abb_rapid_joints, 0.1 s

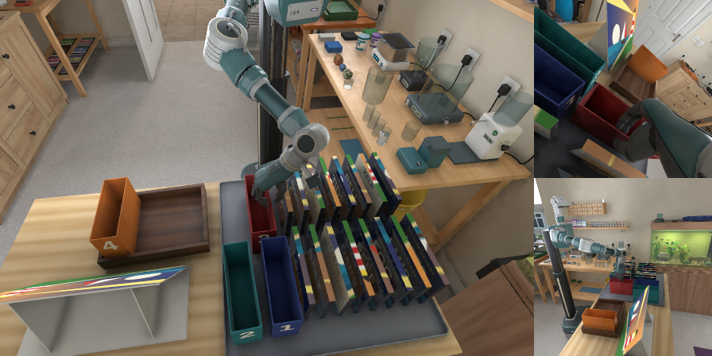R joints 80 34 -106 59 -111 91 -46, 617 -326 124, 0 7 -100, -25 -97 -6, 16, tips 15 31 124, 23 62 126, 7 62 126, -10 40 66, -21 39 60. Torso joints 844. Base. Camera 1035 -528 757, -60 27 -76, 39 92 1
MoveAbsJ [80.1,34.0,-105.7,58.8,-110.7,90.8,-45.5], vmax, fine, tool0;
g_MoveTo 16.0;
Set_thumb [15.0,31.0,124.4];
Set_index [23.4,61.7,125.6];
Set_middle [6.7,62.4,125.7];
Set_ring [-9.6,40.3,66.2];
Set_little [-21.2,39.1,59.7];
Set_torso [843.9];
Set_base [0.0,0.0,0.0];

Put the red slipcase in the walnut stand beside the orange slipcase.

MoveAbsJ [79.8,33.7,-105.8,58.3,-110.9,90.4,-45.5], vmax, fine, tool0;
Set_thumb [15.1,30.8,124.4];
Set_index [22.8,61.7,125.5];
Set_middle [6.6,62.5,125.8];
Set_ring [-9.6,40.4,65.9];
Set_little [-21.6,39.7,59.1];
